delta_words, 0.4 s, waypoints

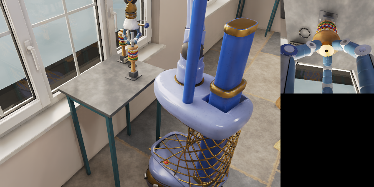R -58 582 1257, 0 100 0, -80 0 -60, 22, tips 0 -20 146, 16 9 145, -15 9 145. Base. Camera 1609, -1 60 80, 100 2 0

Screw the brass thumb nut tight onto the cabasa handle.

R down 1 cw 21 close 14t500509496i488495494m511493494 B500500500
